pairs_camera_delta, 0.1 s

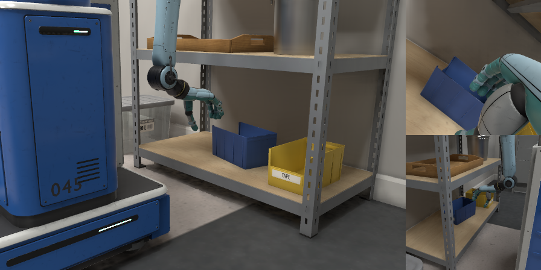R 4 -54 1436, 26 85 46, 70 -49 51, 73, tips 17 10 148, 25 100 149, 5 100 149, -15 101 145, -33 103 130. Camera 570, 2 -97 -24

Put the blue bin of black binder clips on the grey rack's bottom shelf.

position x=-12 y=+1 z=-7 rotation rx=-0.1 ry=-0.1 rz=+0.1 grip=-1 thumb thumb_x=+0 thumb_y=+1 thumb_z=+0 index index_x=+0 index_y=+0 index_z=+0 middle middle_x=+0 middle_y=+0 middle_z=+0 ring ring_x=+0 ring_y=+0 ring_z=+0 little little_x=+0 little_y=+1 little_z=+0
